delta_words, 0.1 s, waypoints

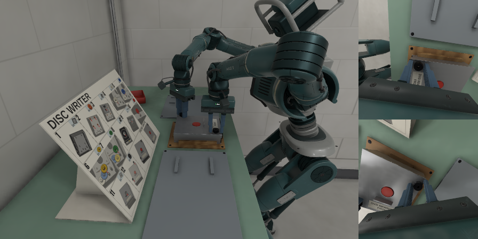R 6 392 842, -1 100 0, -58 0 81, 28. L 128 391 704, 0 100 0, -99 0 16, 28. Base. Camera 448, -1 45 89, 100 1 0

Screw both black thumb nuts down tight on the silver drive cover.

R right 0 ccw 16 L left 1 away 1 ccw 16 B501500500
